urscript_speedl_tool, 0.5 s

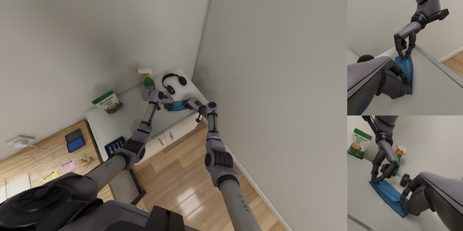R 85 788 389, -47 83 29, -49 -52 70, 0, tips 15 40 123, 21 53 124, 5 45 63, -12 43 56, -28 41 51. L -29 788 360, 8 98 -20, -87 -3 -50, 0, tips 15 -40 124, 21 -53 125, 5 -44 67, -12 -41 60, -27 -39 54. Base. Camera 870, 0 93 36, 100 0 0

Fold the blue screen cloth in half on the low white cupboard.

speedl(in_tool([-0.002, -0.009, -0.003, -0.03, -0.06, 0.00]), a=5) # right
rq_move(254) # right
set_thumb([0.000, 0.000, 0.000]) # right
set_index([0.000, 0.000, 0.000]) # right
set_middle([0.000, 0.000, 0.000]) # right
set_ring([0.000, 0.000, 0.000]) # right
set_little([0.000, 0.000, 0.000]) # right
speedl(in_tool([-0.003, 0.008, 0.001, -0.01, -0.01, 0.00]), a=5) # left
rq_move(255) # left
set_thumb([0.000, 0.000, 0.000]) # left
set_index([0.000, 0.000, 0.000]) # left
set_middle([0.000, 0.000, 0.000]) # left
set_ring([0.000, 0.000, 0.000]) # left
set_little([0.000, 0.000, 0.000]) # left
set_base([0.000, 0.000, 0.000])
